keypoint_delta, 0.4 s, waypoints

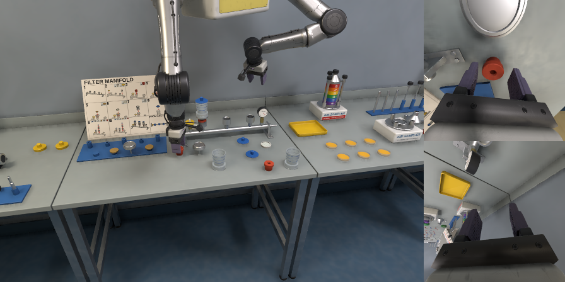R 209 453 1293, 23 91 35, -83 0 55, 53. L -159 688 1080, 0 100 0, -18 0 -98, 58. Base. Camera 732, -1 52 85, 100 1 0

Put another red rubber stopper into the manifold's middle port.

R500500500 L500507500 B500500500
